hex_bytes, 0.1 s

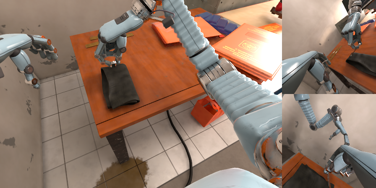R -95 305 379, 0 100 0, -94 0 -34, 0, tips 18 75 126, 17 103 127, 6 63 81, -10 65 58, -22 62 51. L -282 276 311, 5 100 7, -5 7 -100, 93, tips 16 -33 128, 25 -142 127, 6 -142 127, -11 -143 122, -28 -145 107. Camera 476, 0 79 62, 100 0 0

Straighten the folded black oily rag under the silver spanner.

80B7E07C4800800800FFE8008008008008008008008008008008008008008008008277EC86F86683A8C05428017EE7F68008227FF8008228008008227FF7FF827800
